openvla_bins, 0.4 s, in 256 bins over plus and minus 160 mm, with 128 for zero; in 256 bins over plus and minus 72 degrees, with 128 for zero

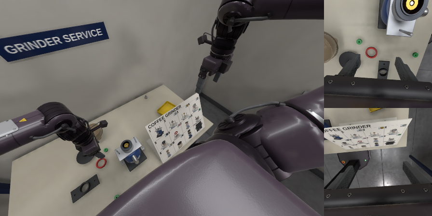R 193 -100 455, 0 64 77, 79 -48 39, 110. L -313 204 537, 0 63 77, 62 61 -50, 78. Base. Camera 751, 0 -64 -77

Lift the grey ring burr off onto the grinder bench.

128 128 128 128 128 128 255 193 101 121 128 128 128 180 128 128 128
